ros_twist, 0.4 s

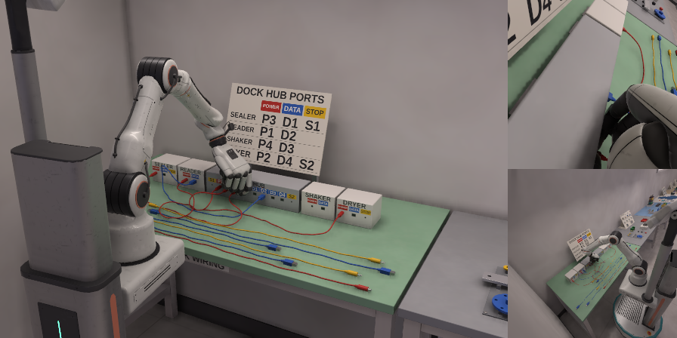R 644 -57 31, 8 16 -98, -27 -95 -17, 0, tips 23 54 154, 26 79 157, 9 64 89, -14 60 79, -31 60 72. Base. Camera -1080 -851 831, 87 36 -35, 38 -92 -1

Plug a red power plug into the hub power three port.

twist: {linear: {x: -0.001, y: 0.000, z: 0.001}, angular: {x: 0.00, y: 0.00, z: 0.00}}
gripper: {position: 0.000}
thumb: {thumb_x: -0.013, thumb_y: -0.062, thumb_z: 0.033}
index: {index_x: -0.014, index_y: 0.065, index_z: 0.038}
middle: {middle_x: 0.000, middle_y: 0.000, middle_z: 0.000}
ring: {ring_x: 0.000, ring_y: 0.000, ring_z: 0.000}
little: {little_x: 0.000, little_y: 0.000, little_z: 0.000}
cmd_vel: {linear: {x: 0.000, y: 0.000}, angular: {z: 0.000}}
